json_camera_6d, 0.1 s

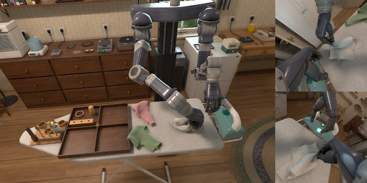R 287 167 871, 4 72 69, 99 -11 5, 0, tips 17 44 125, 22 57 126, 4 49 125, -13 47 122, -28 49 109. L 383 80 913, 5 77 64, 13 -64 76, 56, tips 15 -11 124, 21 -82 125, 4 -82 125, -13 -83 121, -27 -85 109. Base. Camera 1649, -5 -77 -64
{"right": {"position": [0.287, 0.167, 0.871], "rotation": [-0.117, -0.683, 0.721, 0.992, -0.113, 0.054], "gripper": 0.000, "thumb": [0.017, 0.044, 0.125], "index": [0.022, 0.057, 0.126], "middle": [0.004, 0.049, 0.125], "ring": [-0.013, 0.047, 0.122], "little": [-0.028, 0.049, 0.109]}, "left": {"position": [0.383, 0.080, 0.913], "rotation": [-0.990, -0.044, 0.133, 0.130, -0.637, 0.760], "gripper": 0.056, "thumb": [0.015, -0.011, 0.124], "index": [0.021, -0.082, 0.125], "middle": [0.004, -0.082, 0.125], "ring": [-0.013, -0.083, 0.121], "little": [-0.027, -0.085, 0.109]}, "base": [0.000, 0.000, 0.000]}

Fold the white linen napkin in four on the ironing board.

{"right": {"position": [0.287, 0.183, 0.879], "rotation": [-0.116, -0.681, 0.723, 0.992, -0.112, 0.053], "gripper": 0.000, "thumb": [0.018, 0.067, 0.116], "index": [0.020, 0.043, 0.121], "middle": [0.005, 0.044, 0.122], "ring": [-0.013, 0.047, 0.122], "little": [-0.028, 0.049, 0.110]}, "left": {"position": [0.383, 0.079, 0.913], "rotation": [-0.990, -0.044, 0.133, 0.130, -0.637, 0.760], "gripper": 0.056, "thumb": [0.015, -0.011, 0.124], "index": [0.021, -0.083, 0.125], "middle": [0.004, -0.083, 0.125], "ring": [-0.013, -0.083, 0.121], "little": [-0.028, -0.085, 0.109]}, "base": [0.000, 0.000, 0.000]}
